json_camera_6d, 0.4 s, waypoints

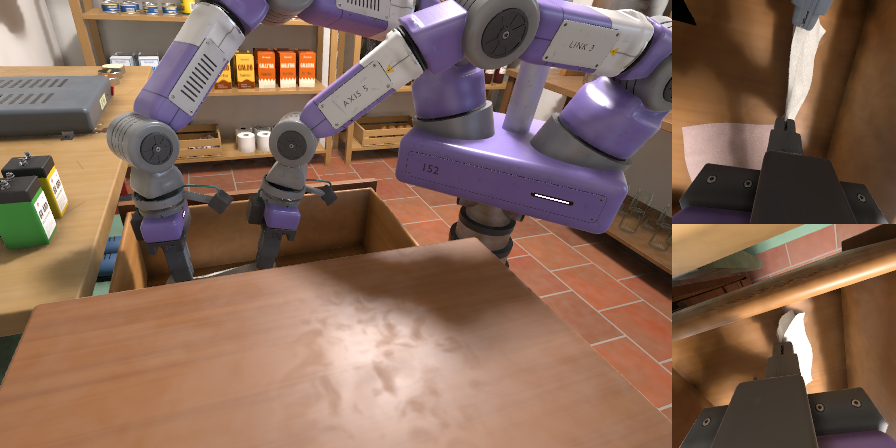R -252 78 637, 1 83 55, -19 -54 82, 2. L -124 62 676, -29 84 46, -31 -53 79, 2. Camera 1137, 6 -84 -54
{"right": {"position": [-0.252, 0.078, 0.637], "rotation": [-0.982, 0.116, -0.149, -0.188, -0.541, 0.820], "gripper": 0.002}, "left": {"position": [-0.124, 0.062, 0.676], "rotation": [-0.908, -0.086, -0.411, -0.307, -0.530, 0.790], "gripper": 0.002}}

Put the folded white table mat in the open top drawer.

{"right": {"position": [-0.238, 0.127, 0.614], "rotation": [-0.982, 0.114, -0.151, -0.189, -0.539, 0.821], "gripper": 0.000}, "left": {"position": [-0.111, 0.111, 0.653], "rotation": [-0.908, -0.086, -0.410, -0.307, -0.530, 0.791], "gripper": 0.000}}
